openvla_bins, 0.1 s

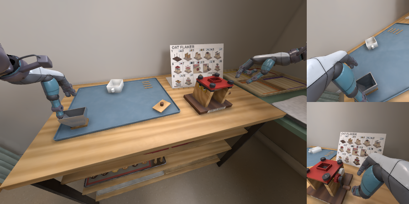R 504 -135 568, -52 74 43, -30 -63 72, 26, tips 21 26 153, 22 90 155, 9 54 93. L -352 -1 412, 0 78 62, 30 59 -75, 117, tips 21 11 153, 30 -126 155, 6 -127 154. Camera 400, 0 -78 -62

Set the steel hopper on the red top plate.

128 128 128 128 128 128 55 128 128 128 128 128 128 128 128 128 128 132 132 128 128 128 232 128 126 128 128 128 128 128 128 128
